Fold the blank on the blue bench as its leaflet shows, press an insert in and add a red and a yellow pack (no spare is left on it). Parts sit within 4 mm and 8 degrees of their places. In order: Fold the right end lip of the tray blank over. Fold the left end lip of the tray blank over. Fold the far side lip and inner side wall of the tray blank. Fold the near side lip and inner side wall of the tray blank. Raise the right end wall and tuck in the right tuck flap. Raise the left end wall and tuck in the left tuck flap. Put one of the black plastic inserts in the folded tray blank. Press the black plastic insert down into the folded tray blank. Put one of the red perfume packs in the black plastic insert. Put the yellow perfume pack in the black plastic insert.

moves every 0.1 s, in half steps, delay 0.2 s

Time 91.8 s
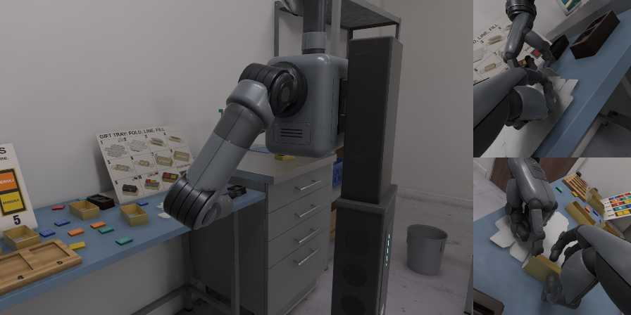C512 R462606549496600494436493423009t517528608i526564609m506544575r487540567e558526589 L470614528487593533533536413000t535423595i530389620m506460564r487463559e475558404

R505500505t500503500i500496500m500500501r500500501
R505500507491500507500t500502501i500496501r500500501
R503498505480500515500t500502500i500496500 Li500505502
R503498505473500521500t500503500i500497500
R503498505471500522500t500504500i500498500
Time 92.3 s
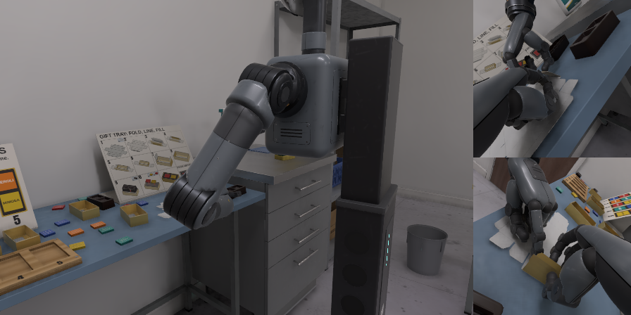C512 R462606549494599491436489424003t518532608i525559609m506544575r487540567e558527589 L470614528487593533533536413000t535423595i530389620m506460564r487463559e475558404

R501498504470500524500t500500499i500499499m500500499
R500498502470500524500t500502498i500497498m500500497r500500498
R500498502473500522500i500496498r500500497
R502500502473500521500t501505498i500495498m500500497r500500497 Li500505502
R502500502475500519500m500500497r500500497e509536477
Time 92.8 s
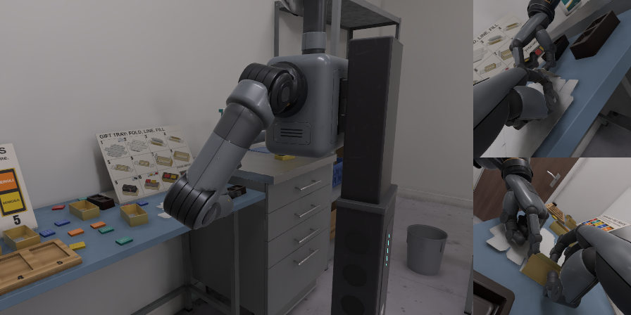C512 R462605549473590466442456431000t518534607i525556608m506544573r487540566e567537585 L470614528487593533533536413000t535423595i530389620m506460564r487463559e475558404

R502502502477500517500t500502500i500499500m500500497r500500497
R502502502486500512500i500499500m500500497r500500497
R500502500495500503500t500501500i500498500m500500497
R495498493512498489500t500499500i500501500m500500499r500501500 Li499505502
R489496488523498481500t499498501i500503501m500500504r500500504
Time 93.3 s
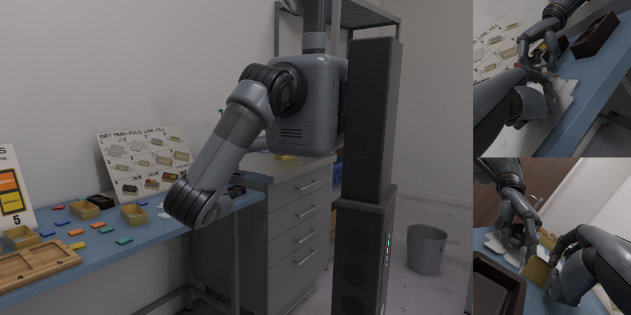C512 R462604549460577451450437441000t518537606i525554607m506544569r487540561e570546579 L470614528487593533533536413000t535423595i530390620m506460564r487463559e475558404

R495498495529500478500t499492502i501510502m500500506r500500506
R503504506530502476500t499490502i501512501m500500506
R510510514527500478500
R512514514525500479500e483452522
R516514518520500485500
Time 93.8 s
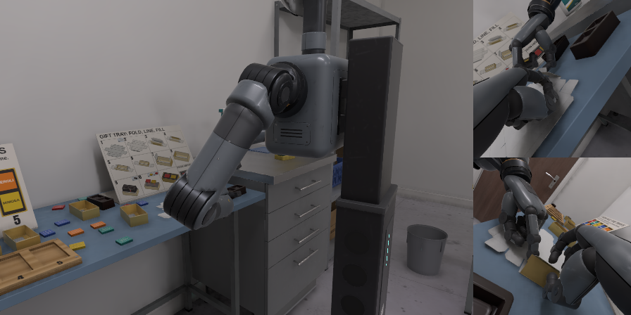C512 R462605549476592469441461430008t517529608i525564609m506544574r487540566e567537585 L470614528487593533533536413000t535423595i530390621m506460564r487463559e475558404

R519512525516500490500
R519500523
R517486521503500496500 L500504500
R510464514 L500492500i499506502
R505448507 L500478498
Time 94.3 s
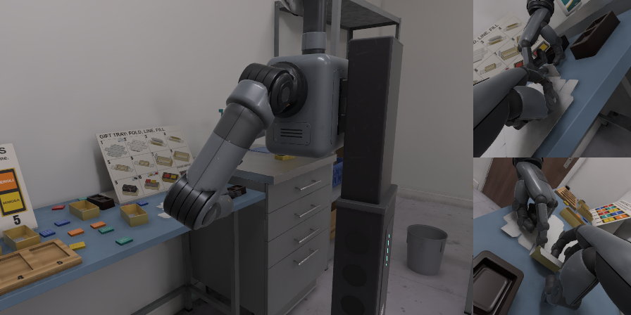C512 R467607555486597482438477425012t517527608i526566609m506544575r487540566e566529589 L470614528487593533533536413000t535423595i530390621m506460564r487463559e475558404

R502462502 L500480498
R500484500 Li500497499
L500498500i501495498
hold
R500500500
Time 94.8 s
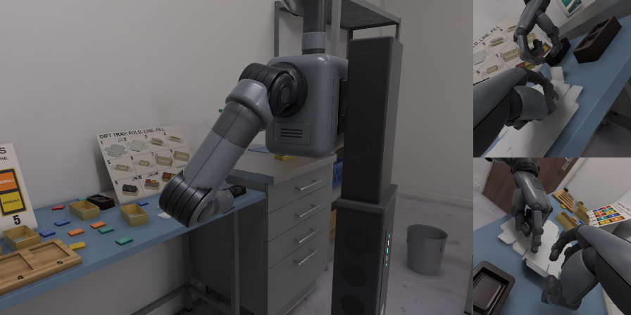C512 R468599556487597482437478425012t517527608i526566609m506544575r487540566e569524591 L470611528487594533533535412000t535423595i529394622m506460564r487463559e473557403

hold
hold
hold
hold
hold
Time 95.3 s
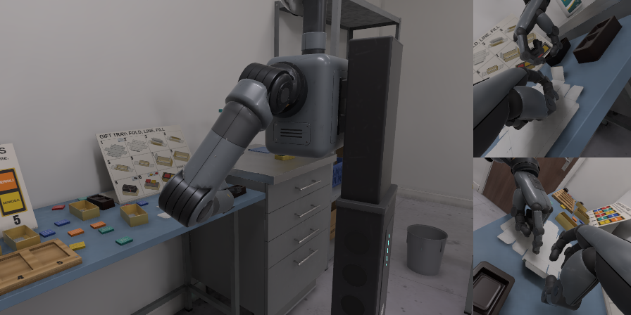C512 R468599556487597482438478425012t517527608i526566609m506544575r487540566e569524591 L470611528487594532533535412000t535423595i529390620m506460564r487463559e473557403

Rt508504502i501507504m500500504
Rt532519501i502524510m500506524r500500513
Rt546538492i505556501m500543549r499518542
Rt541553477i506561488m500595531r495566550
Rt514557466i505544483m500600500r492597519
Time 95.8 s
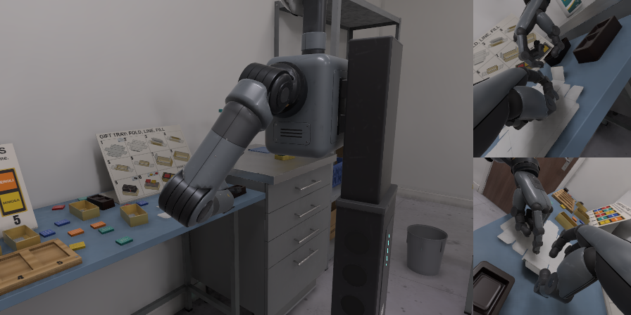C512 R468599557487597482437478425011t538536611i527583617m506545591r487539575e569524591 L470611528487594532533535412000t535423595i529390620m506460564r487463559e473557403

Rt493542473i502520487m500566477r493580492
Rt488522485i501508493m500514490
Rt493506497i500502498m500496503r499510492
Rt494496507i499494506m500458520r501487508
Rt491487514i498480516m500411502r506435515
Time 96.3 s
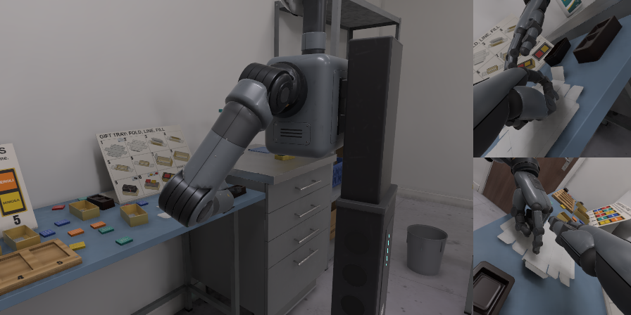C512 R468599556487597482438478425026t561601575i533639600m506647608r479638603e569524591 L470611528487594532533535412000t535423595i529390620m506460564r487463559e473557403

Rt483481516i497474518m500405464r508403483
Rt481483512m500439440r506420450
Rt484488506m500481455r502464443
Rt492494502i499495503r500495468
Rt497497501m500500495
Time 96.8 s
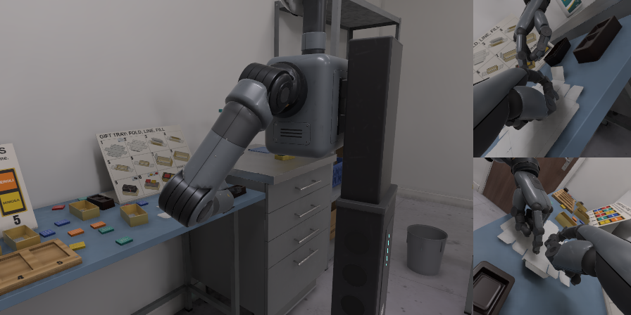C512 R468599557487597482437478425000t541582593i530614619m506541575r487538579e569524591 L470611528487594532533535412000t535423595i529390620m506460564r487463559e473557403

Rt499499500i500498501 L500498500
Rt499499502 L487474490496510499500
Rt499500500m500500499 L471444478490524501500
L454436465486532498500
Rt500500499 L445444460484534498500
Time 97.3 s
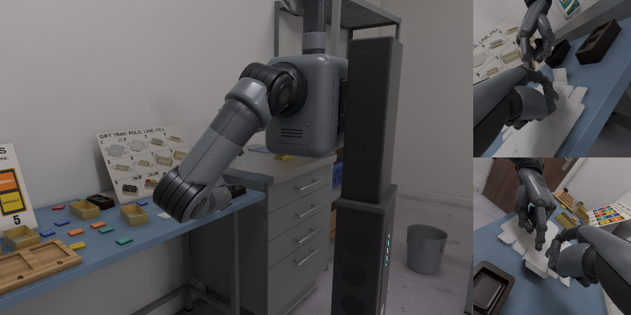C512 R468599557486597482438477425000t536577595i530610621m506541565r487537560e569524591 L468607527489594531528533410000t535423595i529390620m506460564r487463559e470554403

R500490488500512502500 L437454457484534498500e422352495
R502478474499526504500 L431464458486534498500e434344507
R503478466499530504500 L434474463488530498500e453362516
R501486464499526504500 L442482470488524496500e465382532
R499494464499524504500e510490503 L447490475490522497500
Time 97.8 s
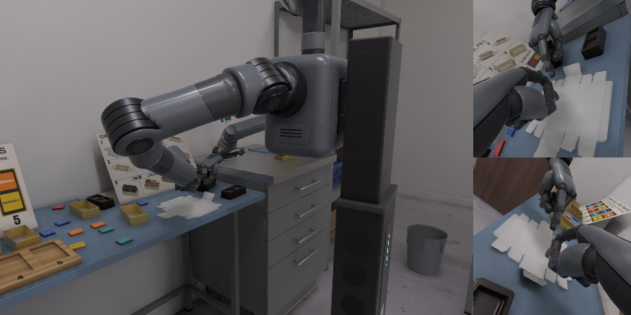C512 R468596553483597484429477433000t535577594i530610621m506541565r487537560e571522592 L453595516497598521499521402000t535423595i530390620m506460564r487463559e449520400

R499500462497524504500e517520494 L445498476490522499500
R498502457497524506500 L441506476490522499500e480392590
R498506455499526506500 L443510476490522501500e488418589
R494508453499530506500 L462506483492514501500e496454558
R493512451499534506500 L487502492e499486524
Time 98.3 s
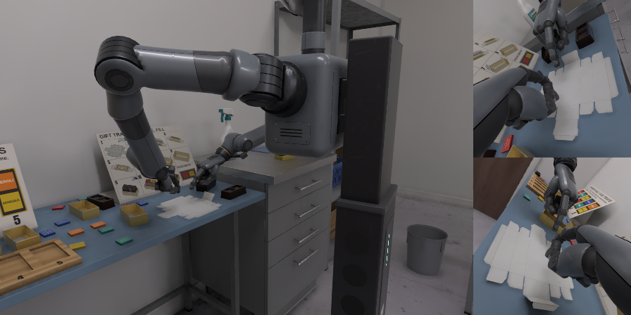C512 R467595542477596487417473451000t535577594i530610621m506541565r487537560e576525591 L438594508502599513479513403000t535423595i530390620m506460564r487463559e442490415

R491514450499536506500 Le499498504
R491516450499538506500 L502500498498500500500
R492522453499538506500
R492524455501538506500 L500500502
R490528454501538504500
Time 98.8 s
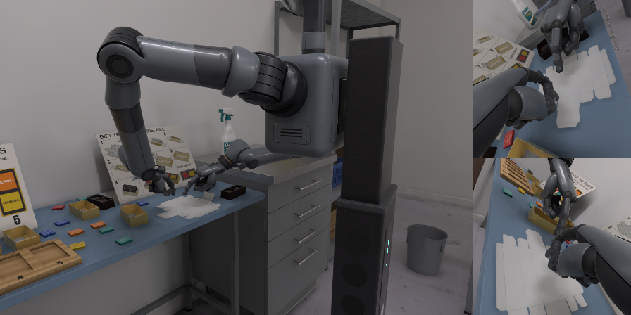C512 R464598529469595494407468479000t535577594i530610621m506541564r487537560e584554572 L435595506503599510475510404000t535423595i530390620m506460564r487463559e441484422

R490532456499536504500e506558380
R493540461499536504500e508544382
R496540467499534504500e507530390
R497526479499522504500
R499510494
